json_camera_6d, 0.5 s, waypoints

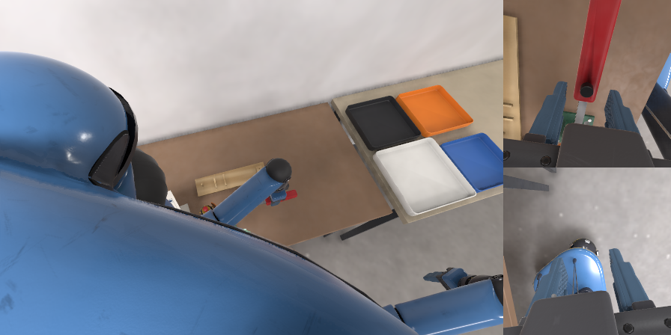R 552 354 652, 9 41 91, 48 78 -40, 50. L 78 110 836, 0 45 89, 29 86 -43, 45. Base. Camera 1746, 0 -45 -89
{"right": {"position": [0.552, 0.354, 0.652], "rotation": [0.871, -0.476, 0.124, 0.483, 0.779, -0.400], "gripper": 0.050}, "left": {"position": [0.078, 0.110, 0.836], "rotation": [0.958, -0.255, 0.129, 0.286, 0.856, -0.431], "gripper": 0.045}, "base": [0.000, 0.000, 0.000]}

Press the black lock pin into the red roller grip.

{"right": {"position": [0.552, 0.354, 0.653], "rotation": [0.871, -0.476, 0.125, 0.483, 0.779, -0.400], "gripper": 0.050}, "left": {"position": [0.115, 0.112, 0.773], "rotation": [0.958, -0.251, 0.137, 0.286, 0.854, -0.435], "gripper": 0.061}, "base": [0.000, 0.000, 0.000]}
